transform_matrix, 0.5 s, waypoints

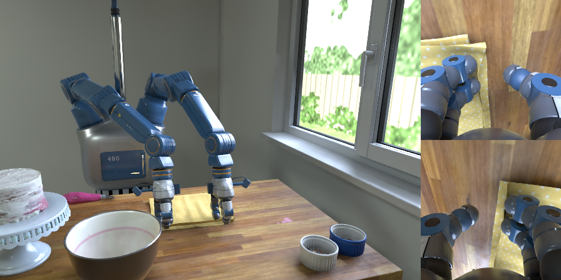R 651 119 38, 34 0 -94, -94 0 -34, 26, tips 0 -25 116, 15 23 117, -15 23 117. L 659 296 35, 21 0 -98, 98 -1 21, 26, tips 0 25 116, 15 -24 117, -16 -24 118. Camera 1453 34 469, -94 26 -23, 26 96 1
right matrix: -0.004 -0.940 0.341 0.651 -1.000 0.004 -0.001 0.119 0.000 -0.341 -0.940 0.038; gripper: 0.026; thumb: 0.000 -0.025 0.116; index: 0.015 0.023 0.117; middle: -0.015 0.023 0.117
left matrix: 0.006 0.978 0.207 0.659 1.000 -0.007 0.002 0.296 0.003 0.207 -0.978 0.035; gripper: 0.026; thumb: 0.000 0.025 0.116; index: 0.015 -0.024 0.117; middle: -0.016 -0.024 0.118

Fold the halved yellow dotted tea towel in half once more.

right matrix: -0.004 -0.937 0.349 0.651 -1.000 0.004 -0.002 0.119 0.000 -0.349 -0.937 0.079; index: 0.016 0.023 0.117; middle: -0.015 0.024 0.117
left matrix: 0.006 0.978 0.208 0.659 1.000 -0.006 0.002 0.295 0.003 0.208 -0.978 0.076
